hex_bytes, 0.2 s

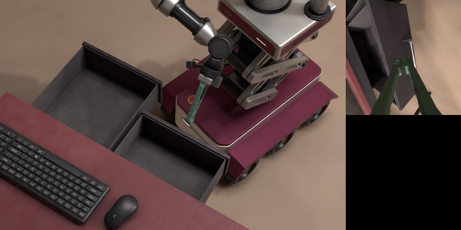R 85 1553 919, -35 74 -58, 38 68 63, 0. Camera 2198, 2 86 51, 100 -2 0

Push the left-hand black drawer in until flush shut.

78A8068BE7E9800804FFA
